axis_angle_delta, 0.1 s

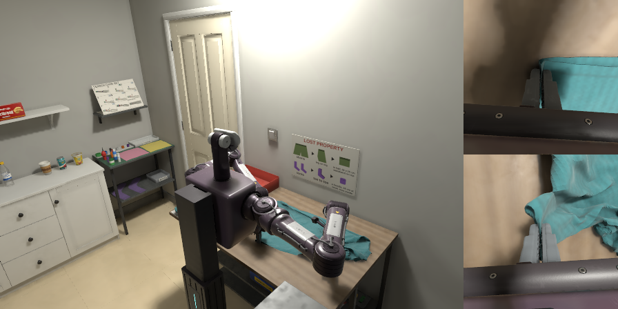R 331 -346 132, 15 26 -96, 99 -1 15, 3. L 302 28 15, 0 0 -100, 96 30 0, 3. Base. Camera -697 -884 1100, 63 68 -39, 71 -70 -7

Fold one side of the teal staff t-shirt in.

right position: 0.0 0.0 0.0; rotation: -0.10 0.95 -0.29 0.1; gripper: 0.1
left position: 0.0 0.0 -0.2; rotation: -0.75 -0.10 0.66 0.1; gripper: 0.5
base: 0.0 0.0 0.0
